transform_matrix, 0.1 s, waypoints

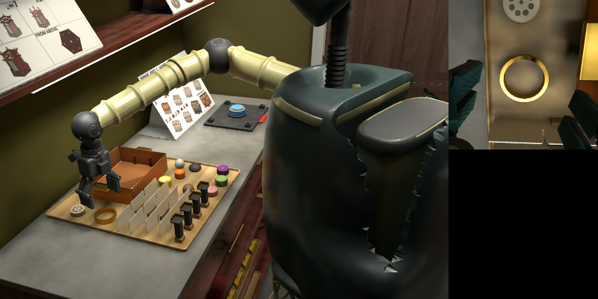R 603 355 91, 0 0 -100, 21 -98 0, 90. Base. Camera -477 794 828, 66 -58 -47, -67 -74 -3
matrix: 0.978 0.208 0.000 0.603 0.208 -0.978 0.003 0.355 0.001 -0.002 -1.000 0.091; gripper: 0.090
base: 0.000 0.000 0.000

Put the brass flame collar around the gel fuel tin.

matrix: 0.978 0.208 0.000 0.603 0.208 -0.978 0.002 0.355 0.001 -0.002 -1.000 0.061
base: 0.000 0.000 -0.001
